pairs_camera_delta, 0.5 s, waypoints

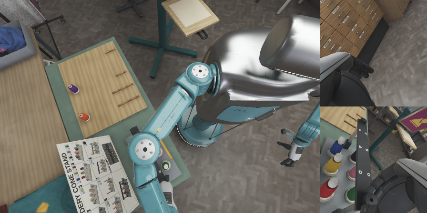R 19 355 661, 3 31 95, 1 -95 31, 21, tips 14 29 124, 21 64 125, 4 66 125. L 708 274 881, 3 31 95, 2 -95 31, 96, tips 15 12 123, 21 -106 124, 4 -106 125. Base. Camera 928, -3 -31 -95

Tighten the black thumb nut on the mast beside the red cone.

R: position x=+0 y=+0 z=+0 rotation rx=+1.5 ry=+16.7 rz=+51.1 grip=-17 thumb thumb_x=+2 thumb_y=+15 thumb_z=-4 index index_x=-1 index_y=-10 index_z=-3 middle middle_x=+0 middle_y=-6 middle_z=-2 | L: position x=+0 y=+0 z=+0 | base forward=+0 left=+0 turn_left=+0.0
